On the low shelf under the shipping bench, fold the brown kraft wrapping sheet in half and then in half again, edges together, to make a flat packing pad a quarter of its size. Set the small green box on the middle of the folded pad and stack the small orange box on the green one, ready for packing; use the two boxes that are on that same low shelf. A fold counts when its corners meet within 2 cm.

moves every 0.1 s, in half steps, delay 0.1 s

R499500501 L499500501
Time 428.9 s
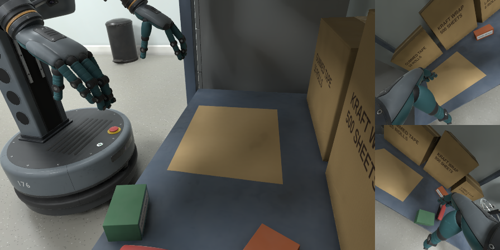C531 R445547358500600500596500471096t515488623i521606624m504606625r487607622l472604602e365530350 L477548429500600500404500529096t515512623i521394624m504394625r487393622l472396602e470505502

Rt507504501i500503499m500501500
Rt537527501i501509496m500509499r500504499
Rt558557487i503525486m500522495r499513495l497504497
Rt551582467i505530479m500539482r497528485l494509493
R500498500t511588453i505530475m500536479r496531480l490516486
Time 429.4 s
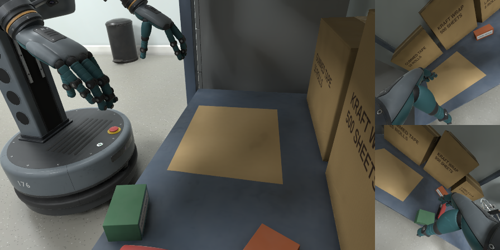C531 R445547358500600500596500471082t564524619i523621617m504622623r487615619l471605602e365530350 L477548429500600500404500529096t515512623i521394624m504394625r487393622l472396602e470505502

Rt486562463i503516485r496522484l491516485
Ri501508491m501509491r498512489l493513486
Rl497505493
Rt493505498i500503497r500500499l498503496
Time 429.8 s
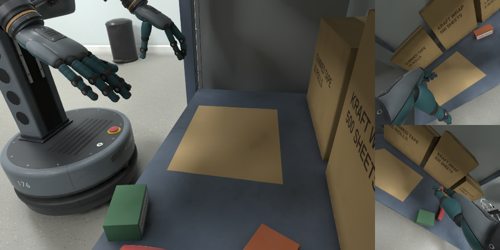C531 R445547358500600500596500471032t562600576i526641600m504652603r483644599l461621588e365530350 L477548429500600500404500529096t515512623i521394624m504394625r487393622l472396602e470505502

Rr500498501l499502497
hold
hold
hold
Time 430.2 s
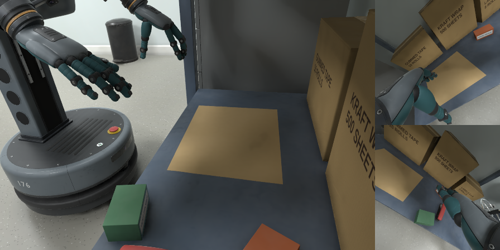C531 R445547358500600500596500471030t557603575i526643598m505653602r483642599l460621588e365530350 L477548429500600500404500529096t515512623i521394624m504394625r487393622l472396602e470505502

Ri500501499
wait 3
Ri500499500
hold
Ri500498501
hold
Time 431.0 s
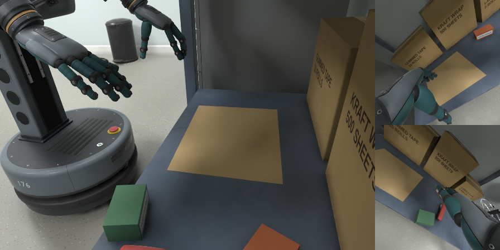C531 R445547358500600500596500471029t556603575i526641599m505653602r483642599l460621588e365530350 L477548429500600500404500529096t515512623i521394624m504394625r487393622l472396602e470505502

hold
Lm500502500
Li498500500m500519499r500511501l500502501
Li496500500m500544485r500542494l502524507
Li495500500m501555462r502564467l506554496
Lm502542456r503552448l507562468
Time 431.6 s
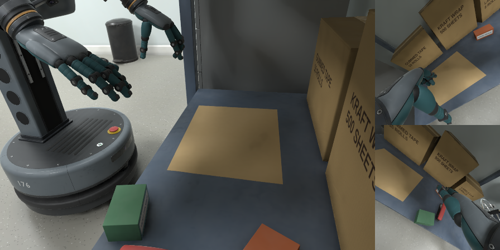C531 R445547358500600500596500471029t556603575i526641599m505653602r483642599l460621588e365530350 L477548429500600500404500529086t515512623i518395624m504427618r487422620l473410608e470505502

Li498500500m502518468r502524456l504538454
Ll502512463
Lm501501494r500500495l500500484
Lm500500496r500499495l501500494
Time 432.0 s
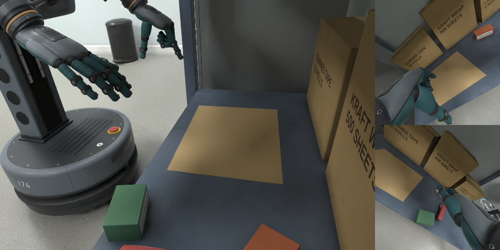C531 R445547358500600500596500471029t556603575i526641599m505653602r483642599l460621588e365530350 L477548429500600500404500529072t515512623i516395624m506456578r490460570l479461562e470505502

R499502501 L500502500r500500498l501500498
R499512501e500512500 L500512500r500500498e500512500
R499524501e501526499 L499524501r500500499e500526500
R499536501e501538499 L499536501e500536500
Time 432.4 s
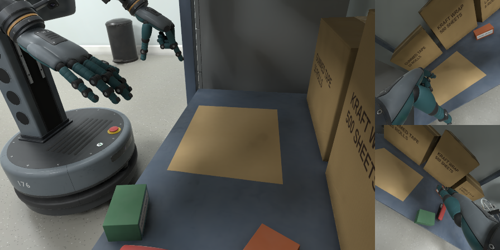C531 R445549358500600500596500471029t556603575i526641599m505653602r483642599l460621588e365531350 L477550429500600500404500529072t515512623i516394624m506456575r490460568l479461560e470506502

R500544500e499542501 L499544501e499542501
R500550500e496544504 L500550500r500500499e497546503
R499544501e497542503 L499544501e499544501
R499540501e500540500 L499538501e500540500
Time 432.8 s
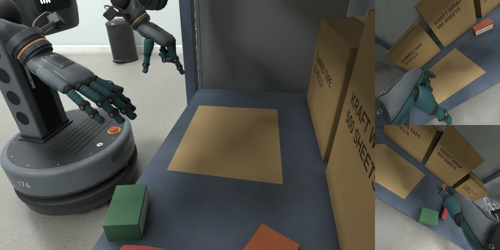C531 R445560358500600500596500471029t556603575i526641599m505653602r483642599l460621588e364542351 L477562429500600500404500529072t515512623i516394624m506456575r490460567l479461560e469518502

R499538501e501540499 L500538500e500540500
R499540501e501540499 L500540500e500540500
R499540501e500540500 L499540501e500540500
R500540500e500540500 L499540501e499540501
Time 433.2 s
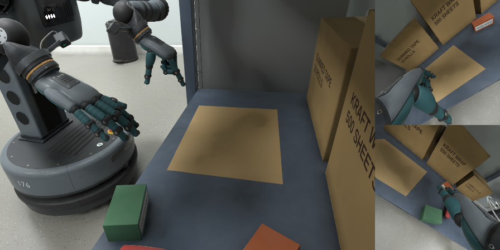C531 R445568358500600500596500471029t556603575i526641599m505653602r483642599l460621588e364549351 L477569429500600500404500529072t515512623i516394624m506456575r490460567l479461560e469525502

R500536500e503540500 L500538500e500538500
R500534500e501540499 L500536500e500538500
R499536501e501538499 L499536501e500538500
R499538501e501540499 L499538501e500540500
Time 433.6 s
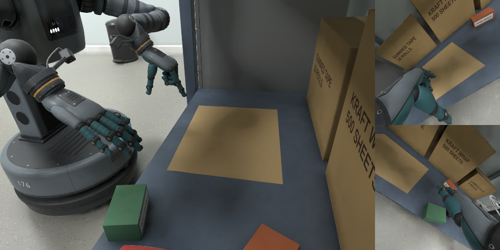C531 R445578358500600500596500471029t556603575i526641599m505653602r483642599l460621588e364559351 L477579429500600500404500529072t515512623i516394624m506456575r490460567l479461560e469536502

R499540501e501540499 L500540500e500540500
R500540500e501540499 L500540500e500540500
R500536500e501540499 L499536501e500538500
R500528500e507538496 L499528501e503534500
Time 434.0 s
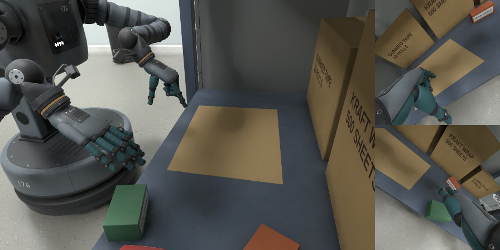C531 R445586358500600500596500471029t556603575i526641599m505653602r483642599l460621588e364566351 L477587429500600500404500529072t515512623i516394624m506456575r490460567l479461560e469542502

R499516501e507528493 L500516500e503524500
L500506500
R500500500
hold
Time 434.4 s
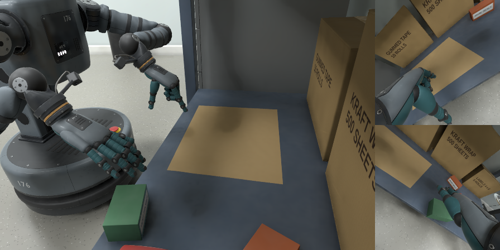C531 R445589358500600500596500471029t556603575i526641599m505653602r483642599l460621588e365572350 L477590429500600500404500529072t515512623i516394624m506456575r490460567l479461560e470547502

hold
hold
R517506514500490497500 L510502510499500499500t500496501i500503501
R538514528500482494500 L521504519t500491501i500509501
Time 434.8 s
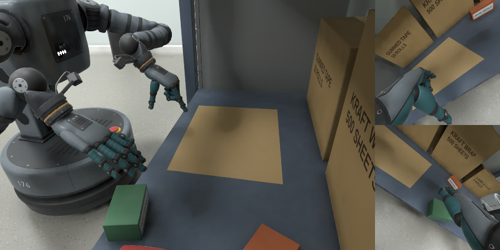C531 R446589358500600500596500472029t556603575i526641599m505653602r483642599l460621588e365572350 L477590429500600500404500529072t515512623i516395624m506456575r490460567l479461560e470547501

R549520534499476493500 L526504522500500497500t500489501i500511501
R554522539500472492500 L528502523499500496500t500487500i500512500
R559522544502470490500 L532502525t500488500i500512500
R563524545502468490500 L533504526499500496500t500487500i500514500
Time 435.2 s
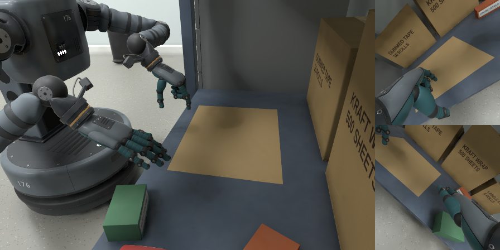C531 R459594368506600501600494494029t556603575i526641599m505653602r483642599l460621588e374575351 L484591435502600499404502529048t515496624i516410625m506456575r490460567l479461560e467545510

R564526547502466490500 L536504529499500496500t500486500i500513500
R566526548502466490500 L538504530499500496500t500487500i500513500
R564524547500466489500 L536504529499500496500t500489500i500511500
R563524545500468489500 L535504528499500496500t500492500i500504500
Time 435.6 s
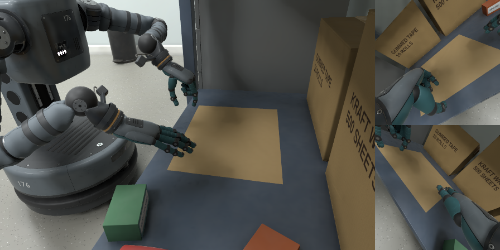C531 R472599377510599504598489516029t556603575i526641599m505653602r483642599l460621588e382577352 L491592440505600499404505529027t515482624i516425625m506456575r490460567l479461560e465544515

R563524545502468490500 L533504526499500496500t500499500i500503500
R560524542502468490500 L531502526499500496500t500498500i499502500
R549522534502468490500 L528502523t500496499i500507499m500500499r500500499l500499499
R536524526502472490500 L525502520497500497500t500499500i500501500
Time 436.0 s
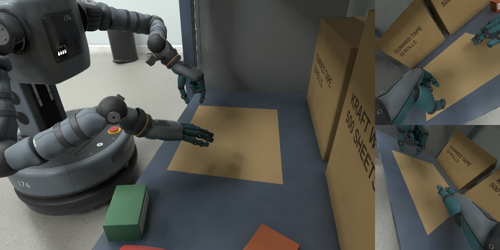C531 R485605387515599507590483540029t556603575i526641599m505653602r483642599l460621588e394578355 L499593446508600498405508529020t515478624i515430625m506456575r490460566l479461560e462542521

R529536522502484493500 L522502517t500494499i500506499
R526546519 L521502516500500497500t500501501i500498501
R517548512 L518502516500500497500t500501500m500500501
R503542503 L515502513
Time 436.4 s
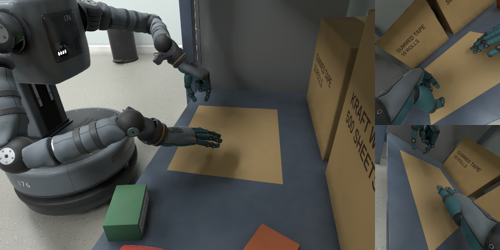C531 R492614391518598510585480549029t556603575i526641599m505653602r483642599l460621588e400578358 L504593450509600497405510529015t515475624i515432625m506456574r490460566l479461559e460541524

R497524500 L508500506
hold
R500500500
hold
hold
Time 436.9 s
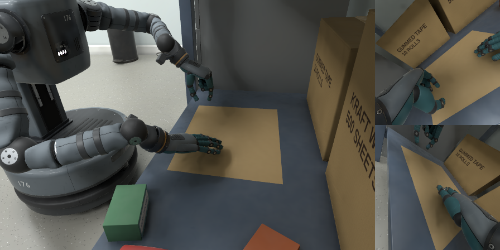C531 R492618391518598510585479548029t556603575i526641599m505653602r483642599l460621588e399580360 L506594451510599497405510529018t515476624i516430626m506456575r490460566l479461559e459540525

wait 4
R499502499
R499504499
R499508499
R499508499503500500500
R499508501
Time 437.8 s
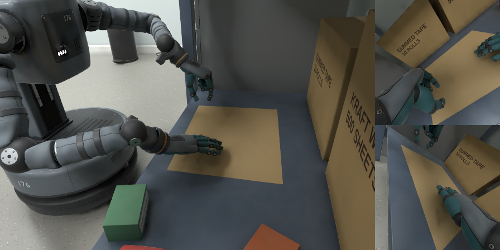C531 R492619391518598510585479548029t556603575i526641599m505653602r483642599l460621588e399580360 L505594451510599497405510529018t515476624i516430626m506456575r490460566l479461559e459540525

R500508500500500500500
R500508500
R500508500
R499508501
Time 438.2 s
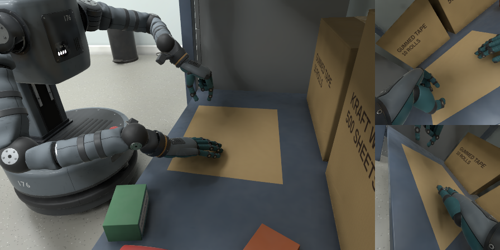C531 R492621391518598511585479548029t556603575i526641599m505653602r483642599l460621588e399580360 L505594451510599497405510529018t515476624i516430626m506456575r490460566l479461559e459540525

R499508501
R500508500
R500510500
R497512500i500500501
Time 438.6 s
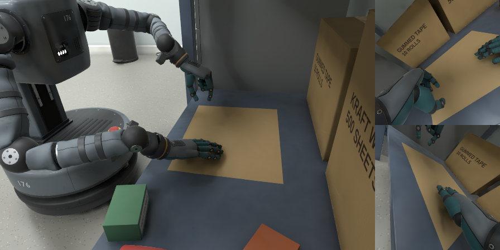C531 R492623391519598511585478548030t556603575i526642598m505654601r483643598l460621588e399580361 L505593451510599497405510529018t515476624i516430626m506456575r490460566l479461559e459540525

R497514500
R497516500
R497498500499500501500
R497496500499500504500
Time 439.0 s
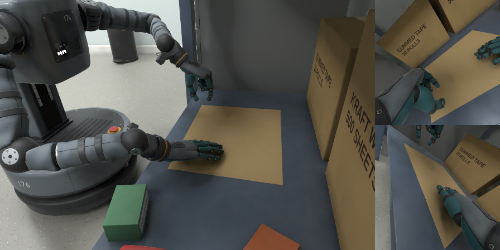C531 R492624391521597512585476548031t556603575i526644597m505655599r483645597l460621588e398580361 L505594451510599497405510529018t515476624i516430626m506456575r490460566l479461559e459540525

hold
hold
hold
hold
R496508499497500506500
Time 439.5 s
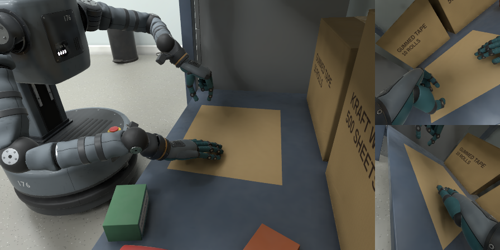C531 R492623391520597511585477548030t556603575i526643598m505654601r483643598l460621588e399580361 L505594451510599497405510529018t515476624i516430626m506456575r490460566l479461559e459540525

R494512500496498507500
R486514511
R474512528497500506500
R465512545
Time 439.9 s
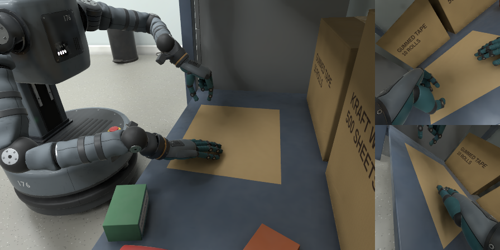C531 R490623394519598510585478548032t556603575i526644596m504656599r482645597l460621588e397581362 L505594451510599497405510529018t515476624i516430626m506456575r490460566l479461559e459540525

R459512553
R454510561
R451510564
R454510561
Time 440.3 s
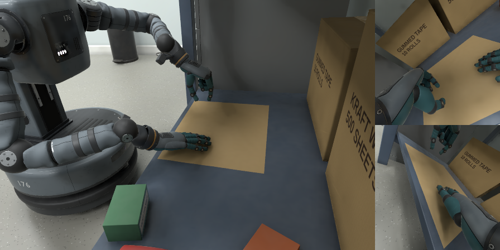C531 R482623405519598510585478548032t556603575i526644596m504656599r482645597l460621588e392584365 L505594451510599497405510529018t515476624i516430626m506456575r490460566l479461559e459540525

R458510554
R465510545
R472510532
R481510518
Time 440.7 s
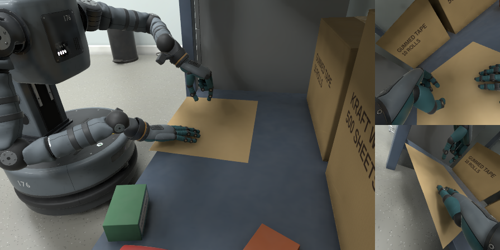C531 R475623415519598510585478548032t556603575i526644596m504656599r482645597l460621588e386587372 L505594451510599497405510529018t515476624i516430626m506456575r490460566l479461559e459540525

R490510507
hold
hold
R494492500 L480502502497500491500i499501499
R497472497 L457506505495500480500t500499500
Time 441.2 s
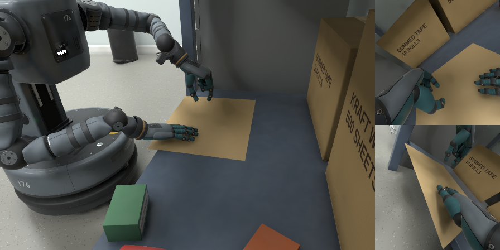C531 R474623417519598510585479548032t556603575i526644596m504656599r482645597l460621588e385587373 L505594451511599497405511529018t515476624i516430626m506456575r490460566l479461559e458541526

R516464482499496504500 L445506506493500473500
R532468467497490503500m500500501 L439506506491500470500
R546480447497484503500 L435510507489500469500
R545490449499486504500 L445508506492500474500
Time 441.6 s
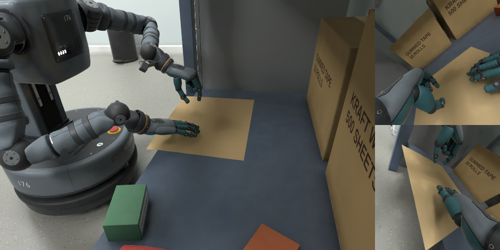C531 R477617413516598509584482552030t556603575i526642599m505654601r483643599l460621588e391586369 L495595452528596492409529528017t515476624i515432625m506456575r490460566l479461559e452544530

R525496471 L472504502496500487500
R504500493500498500500
hold
hold
